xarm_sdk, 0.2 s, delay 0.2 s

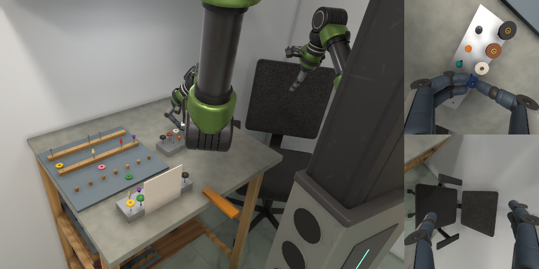R 430 -311 260, 73 -20 -65, 61 -23 76, 126, tips 0 -75 146, 12 74 147, -12 74 147. L 488 87 50, -1 0 -100, 71 70 -1, 10, tips 0 15 128, 12 -12 131, -12 -13 130. Base. Camera -324 471 629, 72 -42 -55, -45 -89 9
right.set_servo_cartesian([430.0, -311.1, 260.1, 130.7, -2.9, 72.6])
right.set_gripper_position(850)
right.move_thumb(0.0, -74.9, 145.6)
right.move_index(11.5, 73.7, 146.7)
right.move_middle(-11.5, 73.7, 146.7)
left.set_servo_cartesian([488.0, 87.4, 50.1, -179.6, -0.1, 134.7])
left.set_gripper_position(69)
left.move_thumb(0.0, 14.9, 127.6)
left.move_index(11.5, -12.4, 130.8)
left.move_middle(-11.5, -12.6, 130.5)
base.move(0.0, 0.0, 0.0)

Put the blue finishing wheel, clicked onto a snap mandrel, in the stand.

right.set_servo_cartesian([429.9, -311.1, 260.2, 130.6, -2.8, 72.6])
right.move_thumb(0.0, -74.8, 145.6)
right.move_index(11.5, 73.6, 146.8)
right.move_middle(-11.5, 73.6, 146.8)
left.set_servo_cartesian([488.0, 86.7, 48.2, -179.7, 0.0, 134.7])
left.set_gripper_position(138)
left.move_thumb(0.0, 18.8, 127.7)
left.move_index(11.5, -18.7, 130.8)
left.move_middle(-11.5, -18.2, 130.5)
base.move(0.1, 0.0, 0.0)
